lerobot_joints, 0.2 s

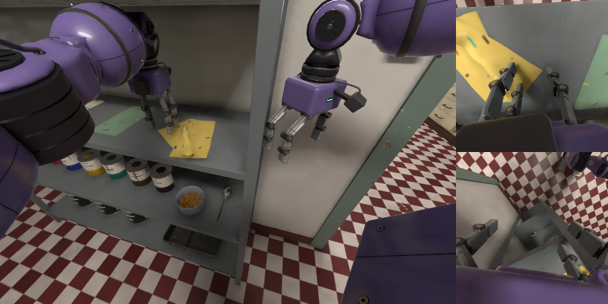R joints 64 130 -27 123 122 -77 29, 436 -361 971, 0 0 -100, 0 100 0, 128. L joints 136 15 -78 18 -84 98 -2, 758 -93 955, 0 -1 -100, 58 82 -1, 58. Torso joints 295. Camera 214 -41 1231, 68 -38 -62, -48 -87 0
{"right_j1.pos": 63.8, "right_j2.pos": 130.0, "right_j3.pos": -26.8, "right_j4.pos": 123.1, "right_j5.pos": 121.7, "right_j6.pos": -76.5, "right_j7.pos": 28.7, "right_grip.pos": 100, "left_j1.pos": 136.3, "left_j2.pos": 14.5, "left_j3.pos": -78.0, "left_j4.pos": 18.0, "left_j5.pos": -84.3, "left_j6.pos": 97.8, "left_j7.pos": -1.9, "left_grip.pos": 45, "t1.pos": 294.7}

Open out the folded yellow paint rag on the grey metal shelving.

{"right_j1.pos": 63.7, "right_j2.pos": 129.9, "right_j3.pos": -26.5, "right_j4.pos": 123.1, "right_j5.pos": 121.7, "right_j6.pos": -76.6, "right_j7.pos": 28.9, "right_grip.pos": 100, "left_j1.pos": 136.1, "left_j2.pos": 14.7, "left_j3.pos": -78.1, "left_j4.pos": 18.3, "left_j5.pos": -84.3, "left_j6.pos": 97.5, "left_j7.pos": -1.8, "left_grip.pos": 45, "t1.pos": 294.7}
